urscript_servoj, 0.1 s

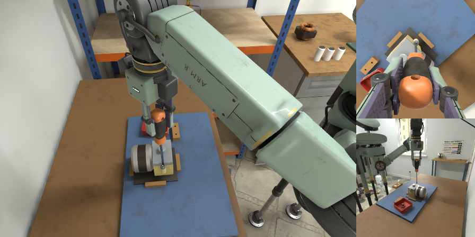R joints -41 120 70 90 58 108 -6, 676 -101 259, 0 0 -100, 81 59 0, 31. Torso joints 618. Camera 710 239 632, -16 -67 -73, -97 23 0
servoj([-0.7097, 2.0970, 1.2158, 1.5621, 1.0166, 1.8822, -0.1002])
rq_move(189)
set_torso([0.618])

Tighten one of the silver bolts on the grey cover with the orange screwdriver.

servoj([-0.7133, 2.0989, 1.2199, 1.5595, 1.0155, 1.8786, -0.6075])
rq_move(213)
